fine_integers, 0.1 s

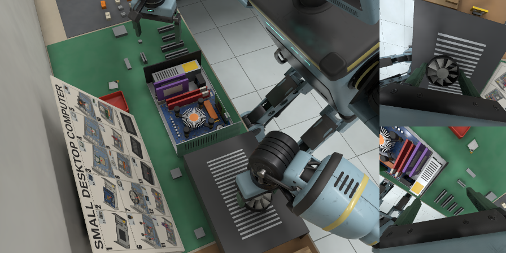R 400 -278 957, 0 0 -100, 70 -71 0, 110. L 417 246 892, 0 0 -100, 99 -15 0, 73. Base. Camera 668 400 1641, -24 -45 -86, -87 50 -2
40049,-27805,95676,-29033,-11930,-29,11000,41678,24602,89188,-23748,-20505,2,7288,0,0,0

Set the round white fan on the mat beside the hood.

40066,-27809,95657,-29032,-11931,-28,11000,41685,24600,89175,-23748,-20505,3,8588,1,2,0
